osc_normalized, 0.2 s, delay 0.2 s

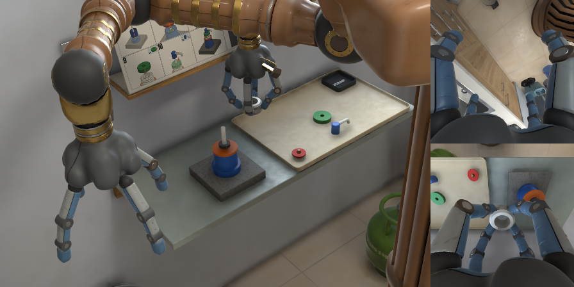R 489 339 207, 0 1 -100, 38 93 1, 47, tips 0 -33 179, 33 0 178, 0 34 179, -34 0 178. L -64 728 400, 0 0 -100, 57 -82 0, 195, tips 0 110 179, 110 0 179, 0 -110 179, -110 0 179. Camera -844 660 1107, 79 -12 -60, -21 -97 -8

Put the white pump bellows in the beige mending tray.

[0.119, -0.241, -0.106, 0.000, 0.000, 0.000, 0.67, 0.000, 0.000, 0.000, 0.000, 0.000, 0.000, 0.000, 0.000, 0.000, 0.000, 0.000, 0.000, 0.000, 0.000, 0.000, 0.000, 0.000, 0.000, -1.00, 0.000, 0.000, 0.000, 0.000, 0.000, 0.000, 0.000, 0.000, 0.000, 0.000, 0.000, 0.000]
